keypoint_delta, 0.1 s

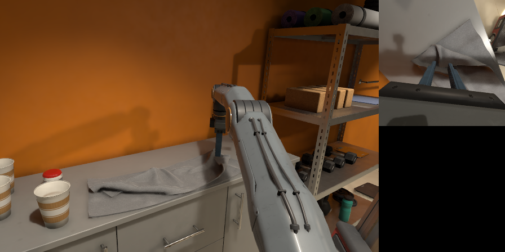R 146 437 1089, 1 99 10, -9 10 -99, 40. Camera 1349, 1 28 96, 100 -3 0

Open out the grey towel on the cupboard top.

R500522502501502496500500496
